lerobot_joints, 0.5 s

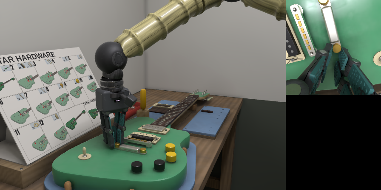R joints 118 26 47 95 -64 -61 90, 794 -105 67, 0 0 -100, 62 79 0, 15. Torso joints 634. Base. Camera 469 568 379, 32 -92 -24, -94 -33 0
{"j1.pos": 118.3, "j2.pos": 25.8, "j3.pos": 47.2, "j4.pos": 94.6, "j5.pos": -63.7, "j6.pos": -61.1, "j7.pos": 90.3, "grip.pos": 14, "t1.pos": 633.8, "forward.pos": 0.0, "left.pos": 0.0, "turn_left.pos": 0.0}

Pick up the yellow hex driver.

{"j1.pos": 118.3, "j2.pos": 25.7, "j3.pos": 47.2, "j4.pos": 94.4, "j5.pos": -63.5, "j6.pos": -61.2, "j7.pos": 90.6, "grip.pos": 25, "t1.pos": 633.8, "forward.pos": 0.0, "left.pos": 0.0, "turn_left.pos": 0.0}
